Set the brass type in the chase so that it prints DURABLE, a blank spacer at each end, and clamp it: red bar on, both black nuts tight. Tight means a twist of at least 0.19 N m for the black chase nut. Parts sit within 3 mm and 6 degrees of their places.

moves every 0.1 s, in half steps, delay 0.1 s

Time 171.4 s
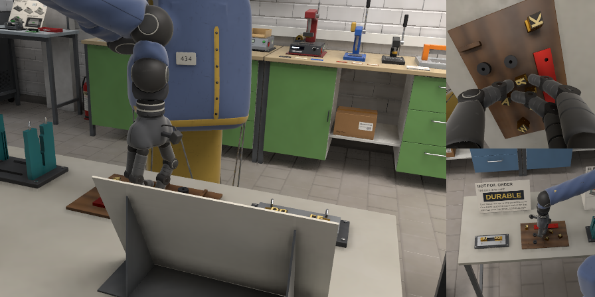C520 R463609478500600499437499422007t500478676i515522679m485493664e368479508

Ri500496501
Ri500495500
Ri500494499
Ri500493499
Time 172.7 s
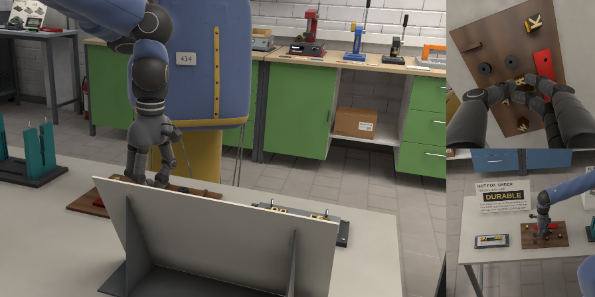C520 R463607478500600500437500422002t500480677i515517680m485493664e367477509

R505456503500506500500
R521466497500538500500e514490498
R540482491499572502500e535500484
R558490486499588502500e553508475
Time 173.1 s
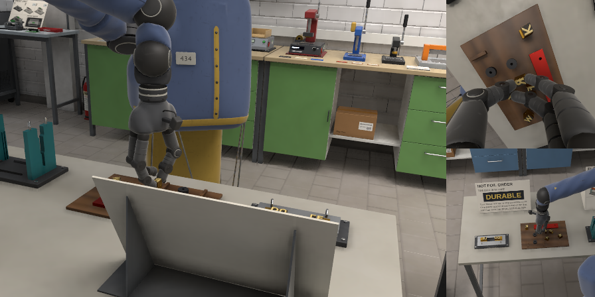C520 R467600477499600499418499443002t500480677i515517680m485493664e370475509

R571492484499590502500e562512470
R578490483497590501500e571514468
R586490480497594501500e581516467
R594490477499596502500e590518466
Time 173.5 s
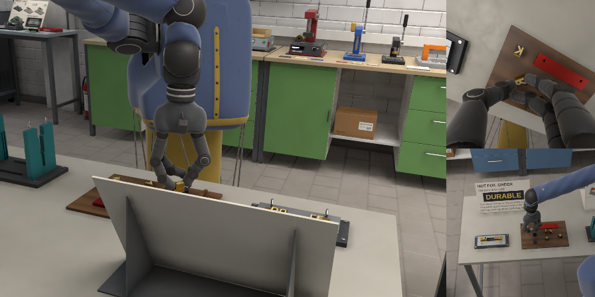C520 R483599472497600499400497509002t500480677i515517680m485493664e387477502

R597492474499594502500e595524466
R600494474499594502500e596528469
R603496473499594502500e598532473
R601498476499592502500e598524482
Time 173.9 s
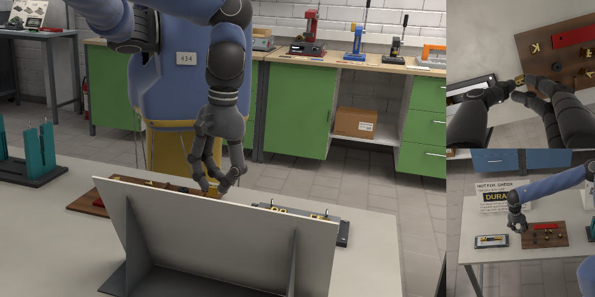C520 R505598466496600502430495572002t500480677i515517680m485493664e408482496

R596498476499592502500e599508493
R594498477500592500500e593516492
R592500476500594500500e582536487
R580502477500592500500e570548485
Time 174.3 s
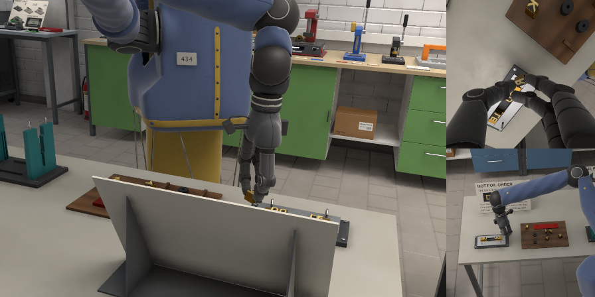C520 R526599460497600506493494600002t500480677i515517680m485493664e429486494

R572504480500588500500e564526496
R563504484500588500500e554520500
R556502490501590498500e538532494
R539502493501572498500
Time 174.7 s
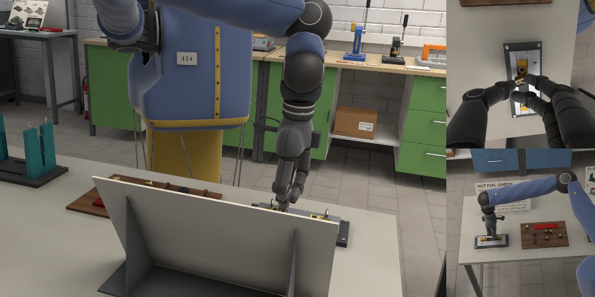C520 R540600456501600508557493582002t500480677i515517680m485493664e440491493

R517500497500536500500
hold
R501496503498500499500
hold
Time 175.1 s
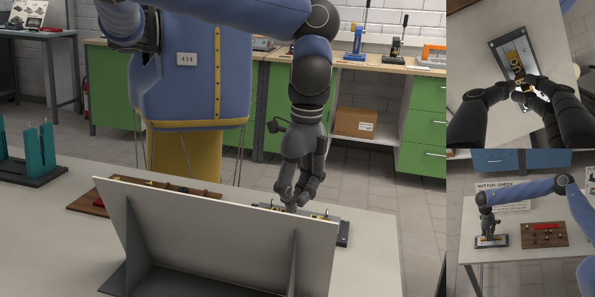C520 R542600456502600508569493572002t500480677i515517680m485493664e441493492

hold
R502506505499500506500e529496505
R504512506497500514500e556488514
R508518506499500515500e571484519
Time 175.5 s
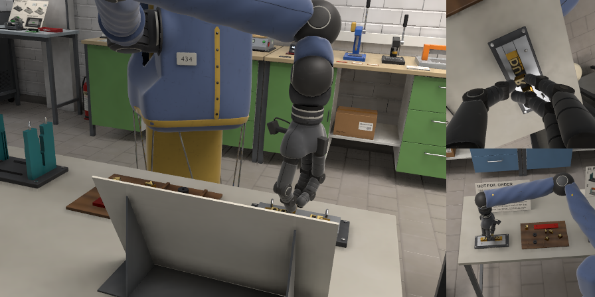C520 R542602456498600507570497572002t500480677i515517680m485493664e446491494

R507522504502500514500e570486521
R504520502e547492514
R499512502e521496506
R491506505
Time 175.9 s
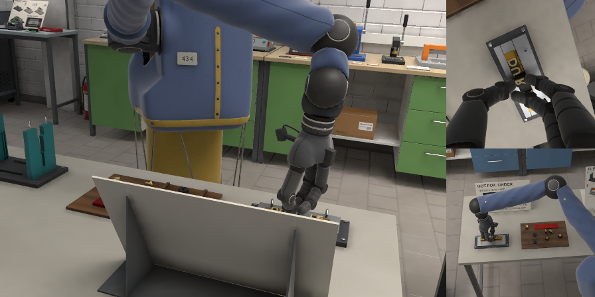C520 R543607456491599508570501572002t500480677i515517680m485493664e455488497

R490502506
hold
R501500503
R501500503
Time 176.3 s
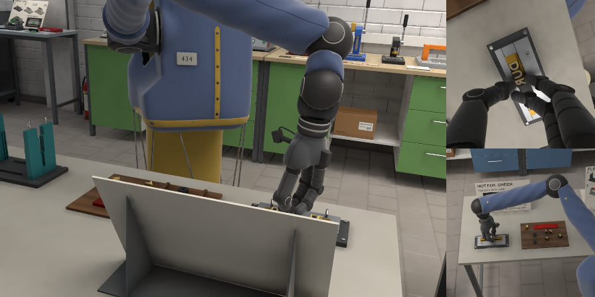C520 R541607457491599508570500572002t500480677i515517680m485493664e453488497

hold
hold
hold
hold
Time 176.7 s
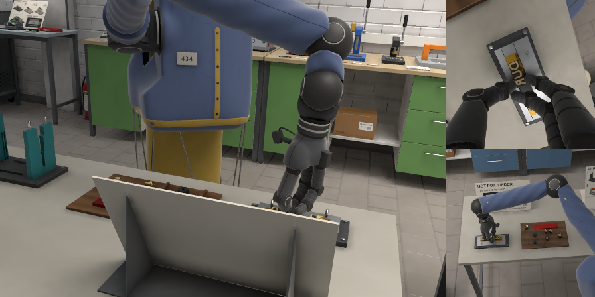C520 R541607457491599508570501572002t500480677i515517680m485493664e453488497

Rt500495500i500504500
Rt500496499
Rt500496499
Rt500494499i500504499
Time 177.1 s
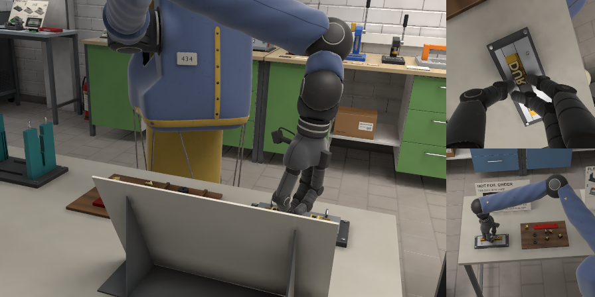C520 R541607456491599508570501572008t500476676i515520680m485493664e453488497

Rt500496501i500504500
Rt500498501i500503500
Ri500502500
Rt500501500i500501499
hold
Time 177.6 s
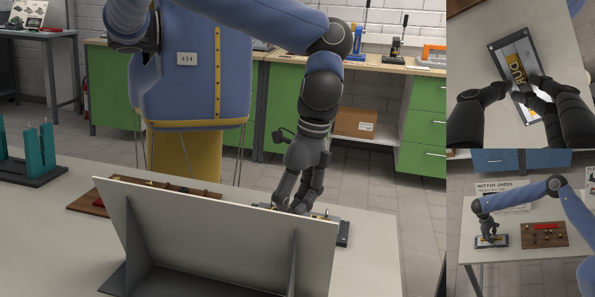C520 R541607457491599508570501572013t500473677i515524679m485493664e453488497

hold
R501484503
R501470503498500499500e505478509
R500466504491500491500e469470505
R495468506486498482500t500501500e428478493
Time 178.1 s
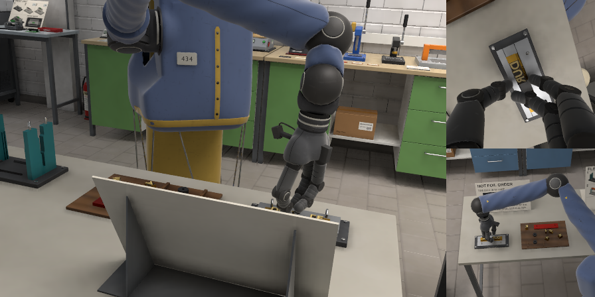C520 R541603457494600505570501572013t500473677i515524678m485493664e450483498

R463476511491492487500e413484491
R433482518496484494500e415480496
R411488527499474497500
R390488533500470500500
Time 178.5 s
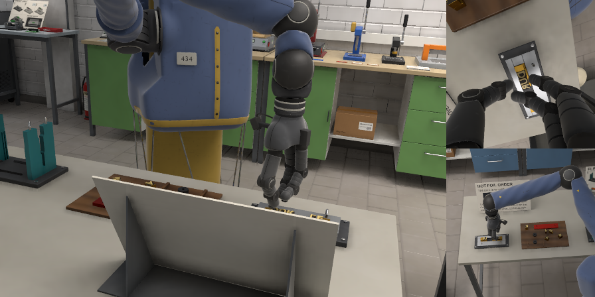C520 R528600460500600500561500580012t500474677i515524678m485493664e430478497

R373488536502466501500
R363494537502462501500e376478517
R358496539502462501500e372478524
R355498540501462503500e370484529
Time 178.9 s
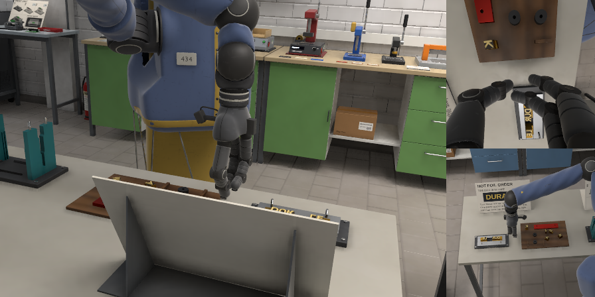C520 R499598467501600500537500593012t500474677i515524678m485493664e401472501

R356502538501460503500e372492533
R358504539502460501500e371498539
R369506536502464501500e382502540
R381508533501468503500e395512537
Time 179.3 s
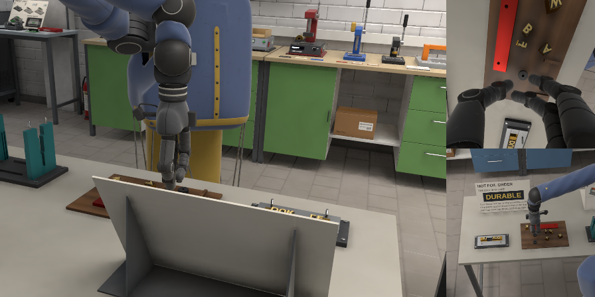C520 R469600475501600500509500600012t500474677i515524678m485493664e373471510

R401510529501474503500e410528529
R421510524501480503500e419542520
R455504514501488503500e452534507
hold
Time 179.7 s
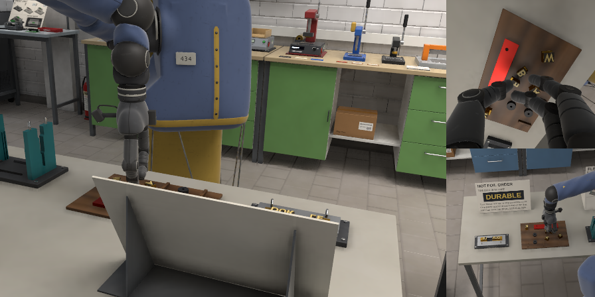C520 R451602480501600500493500600012t500474677i515524678m485493664e355477515

hold
hold
R497500505500498500500
R495502506
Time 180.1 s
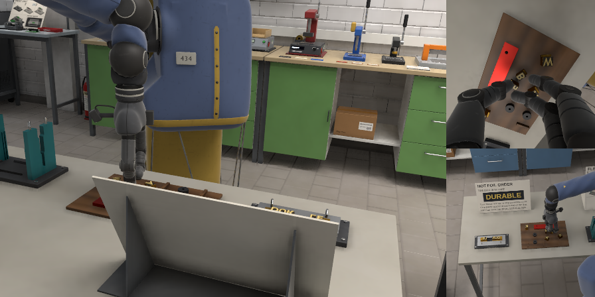C520 R451602480500600500492500600012t500474677i515524678m485493664e355477515

R497510505
R500518504
R501522503
R501520503
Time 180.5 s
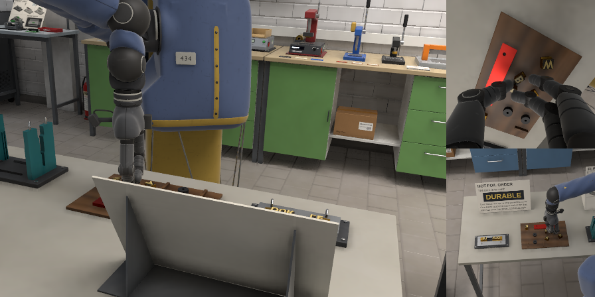C520 R451606480500600501492499600012t500474677i515524678m485493664e355479514

R501518503
R503514504
hold
hold
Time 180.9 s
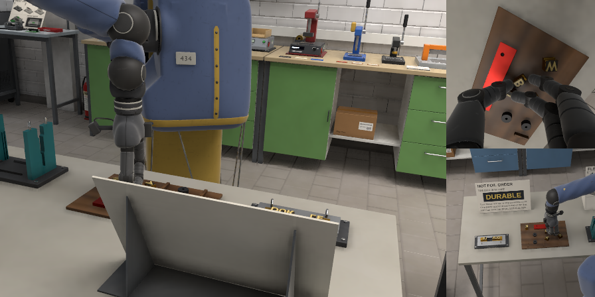C520 R451609480500600501492499600012t500474677i515524678m485493663e355481513

Rt500500499
hold
Rt500504500i500496501
hold
Rt500505500i500495500
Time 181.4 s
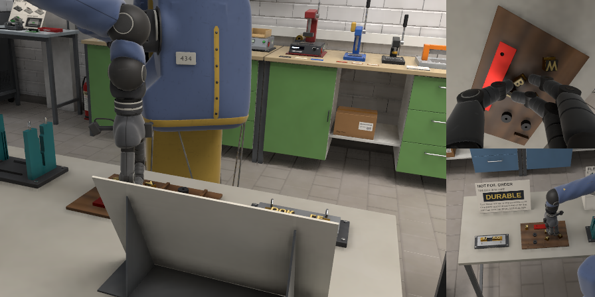C520 R451609480500600501492499600009t500476677i515523679m485493663e355481513

Ri500494499
Rt500501500i500494499
Ri500493499
Ri500494498
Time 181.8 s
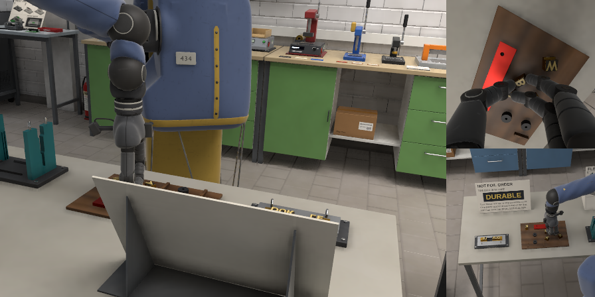C520 R451609480500600501492499600005t500478677i515518679m485493663e355481513

Rt500500499
hold
Rt500502499
Rt500504499
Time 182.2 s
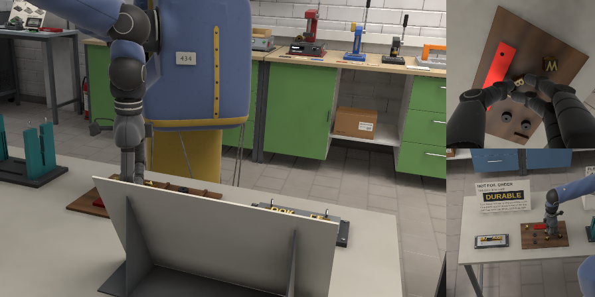C520 R451609480500600501492499600005t500477676i515516678m485493663e355481513

hold
hold
R501486503
R501474503
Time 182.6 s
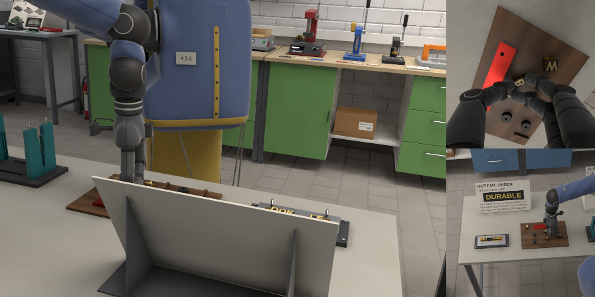C520 R451609480500600501492499600004t500478676i515516678m485493663e355481513

R501460503
R506456501e504478511
R532466494501508503500
R563480486503518504500
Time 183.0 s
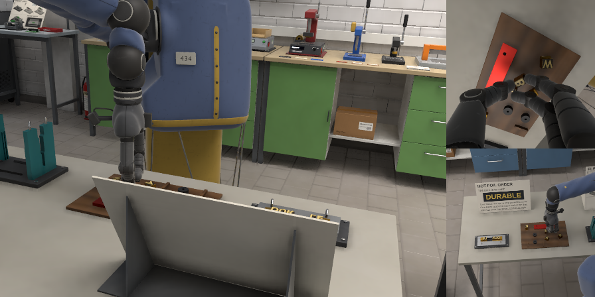C520 R452601480500600500493500600004t500478676i515516678m485493663e358476514

R589488477502524501500
R605490474502528501500e592496458
R616488473502532501500e608498457
R626488471502536501500e614504458
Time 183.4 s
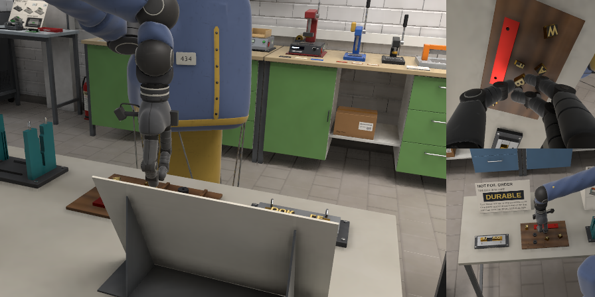C520 R471599475499600503512497599004t500478676i515516678m485493663e379475505

R635492466501538498500e620514461
R640494464501540498500e622518464
R642494465501540498500e628524467
R642496465501540498500e627528473
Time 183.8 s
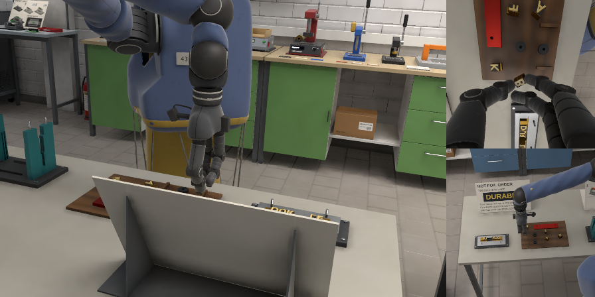C520 R501598467499600505541496591004t500478676i515516678m485493663e407477498

R637500467501538498500
R630500468501536498500
R620500470501534498500
R610504472501532498500e606534497
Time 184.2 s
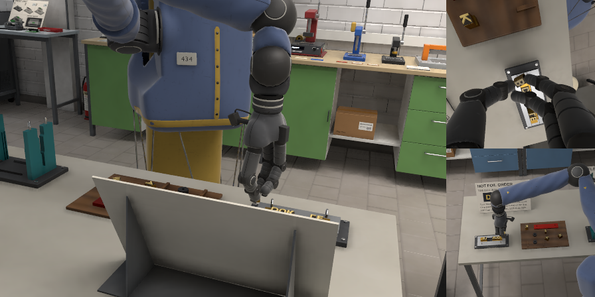C520 R530599460501600507565494576004t500478676i515516678m485493663e434484495

R591504478499526497500
R573504483498522499500
R538502490498512499500
R513500497
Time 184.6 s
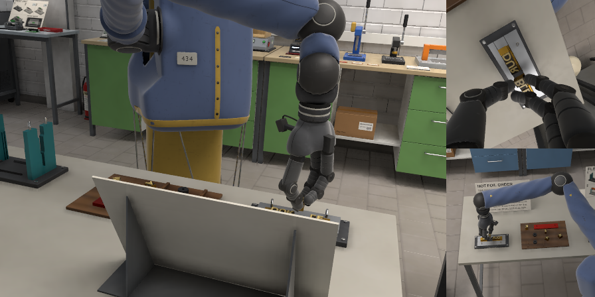C520 R549600455502600508577493563004t500478676i515516678m485493663e449489495

hold
hold
hold
R501496503
